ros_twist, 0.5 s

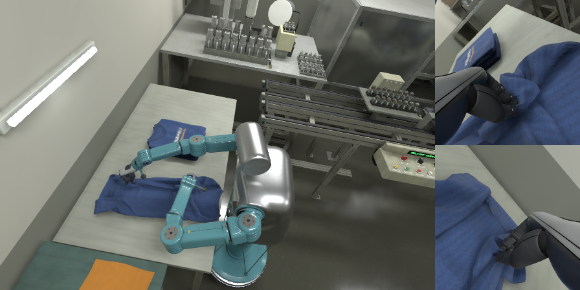R 734 -29 32, 0 0 -100, 98 20 0, 1, tips 15 35 126, 21 51 126, 3 51 125. L 386 -68 35, -1 0 -100, -19 98 0, 0, tips 15 -38 125, 22 -51 126, 3 -49 124. Base. Camera 267 682 1219, 1 -69 -73, -98 -15 13

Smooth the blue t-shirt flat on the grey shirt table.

right_twist: {linear: {x: 0.000, y: 0.000, z: 0.000}, angular: {x: 0.00, y: 0.00, z: 0.00}}
right_gripper: {position: 0.040}
right_thumb: {thumb_x: -0.005, thumb_y: -0.090, thumb_z: 0.022}
right_index: {index_x: 0.003, index_y: 0.078, index_z: 0.014}
right_middle: {middle_x: -0.001, middle_y: 0.055, middle_z: 0.008}
left_twist: {linear: {x: 0.000, y: 0.000, z: 0.000}, angular: {x: 0.00, y: 0.00, z: 0.00}}
left_gripper: {position: 0.031}
left_thumb: {thumb_x: -0.006, thumb_y: 0.080, thumb_z: 0.022}
left_index: {index_x: 0.003, index_y: -0.070, index_z: 0.015}
left_middle: {middle_x: -0.001, middle_y: -0.049, middle_z: 0.007}
cmd_vel: {linear: {x: 0.000, y: 0.000}, angular: {z: 0.000}}
